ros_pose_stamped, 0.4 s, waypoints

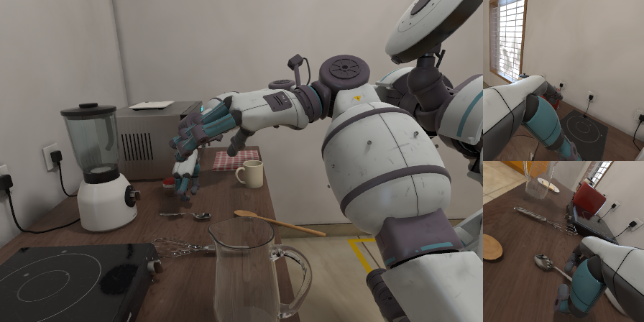R 811 -162 52, 0 0 -100, 28 96 0, 16, tips 24 32 133, 25 84 135, 8 54 93. L 685 242 331, 71 -28 -64, -56 -77 -29, 119, tips 21 13 152, 30 -130 154, 6 -130 154. Camera 628 753 467, 1 -95 -31, -100 1 -4
right_pose: {position: {x: 0.8113, y: -0.1617, z: 0.0515}, orientation: {x: -0.143, y: -0.990, z: 0.000, w: 0.002}}
right_gripper: {position: 0.0165}
right_thumb: {thumb_x: 0.0244, thumb_y: 0.0324, thumb_z: 0.1330}
right_index: {index_x: 0.0255, index_y: 0.0842, index_z: 0.1347}
right_middle: {middle_x: 0.0084, middle_y: 0.0543, middle_z: 0.0931}
left_pose: {position: {x: 0.6850, y: 0.2422, z: 0.3312}, orientation: {x: -0.842, y: 0.336, z: -0.422, w: 0.005}}
left_gripper: {position: 0.1190}
left_thumb: {thumb_x: 0.0214, thumb_y: 0.0135, thumb_z: 0.1519}
left_index: {index_x: 0.0300, index_y: -0.1296, index_z: 0.1536}
left_middle: {middle_x: 0.0058, middle_y: -0.1301, middle_z: 0.1545}

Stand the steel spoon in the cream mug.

right_pose: {position: {x: 0.8504, y: -0.1296, z: 0.0163}, orientation: {x: -0.148, y: -0.989, z: -0.002, w: -0.004}}
right_gripper: {position: 0.0163}
right_thumb: {thumb_x: 0.0244, thumb_y: 0.0322, thumb_z: 0.1326}
right_index: {index_x: 0.0253, index_y: 0.0842, index_z: 0.1346}
right_middle: {middle_x: 0.0084, middle_y: 0.0543, middle_z: 0.0936}
left_pose: {position: {x: 0.6854, y: 0.2423, z: 0.3309}, orientation: {x: -0.842, y: 0.336, z: -0.422, w: 0.004}}
